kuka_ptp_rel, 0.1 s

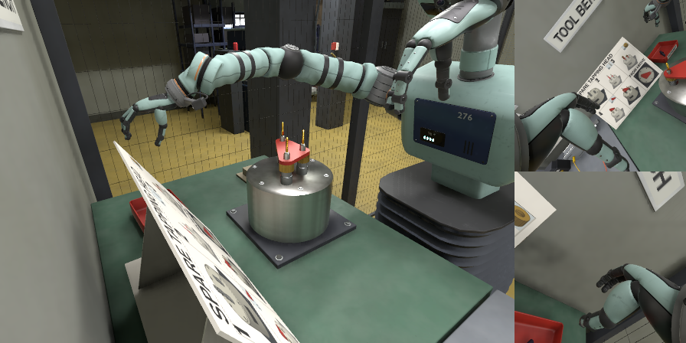R joints 115 53 -96 55 80 -55 73, 810 -280 219, 35 -9 -93, 90 -24 36, 51, tips 12 7 105, 18 70 105, 3 71 105. L joints 144 74 -86 112 130 -104 101, 488 145 342, 0 1 -100, -100 -1 0, 81, tips 13 11 103, 17 -90 104, 3 -90 105. Torso joints 144. Base. Camera 848 387 429, -39 -81 -44, -89 45 -3

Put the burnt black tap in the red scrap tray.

R: PTP_REL {A1 1.73, A2 1.09, A3 1.27, A4 0.63, A5 4.47, A6 -4.59, A7 -1.67}
R: GRIP(60.9)
R: SET_thumb({thumb_x 0.0, thumb_y -2.2, thumb_z 0.0})
R: SET_index({index_x 0.0, index_y 2.3, index_z 0.0})
R: SET_middle({middle_x 0.0, middle_y 2.2, middle_z 0.0})
L: PTP_REL {A1 -0.02, A2 -0.02, A3 0.00, A4 -0.05, A5 -0.01, A6 0.00, A7 -0.04}
